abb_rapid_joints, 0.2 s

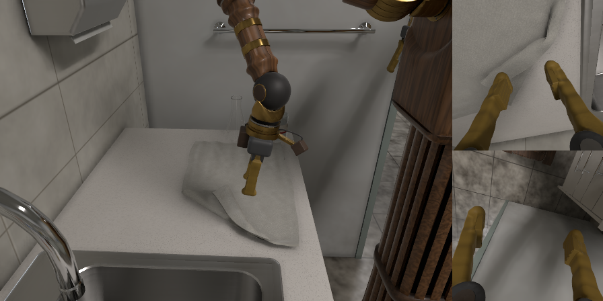R joints 117 2 58 107 111 56 -89, 363 28 258, -1 0 -100, 0 100 0, 100. L joints 147 71 -90 130 -51 45 45, -73 509 119, 0 17 -99, -100 4 0, 44. Torso joints 642. Camera -712 521 538, 88 6 -47, 6 -100 -1
T_ROB_R: MoveAbsJ [116.9,1.8,58.5,106.7,110.7,55.7,-89.1], vmax, fine, tool0;
T_ROB_R: g_MoveTo 100.0;
T_ROB_L: MoveAbsJ [146.9,70.7,-89.9,130.3,-50.8,45.5,44.9], vmax, fine, tool0;
T_ROB_L: g_MoveTo 43.9;
Set_torso [641.8];

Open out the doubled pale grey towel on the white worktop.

T_ROB_L: MoveAbsJ [146.3,70.3,-87.7,127.6,-54.2,43.6,40.2], vmax, fine, tool0;
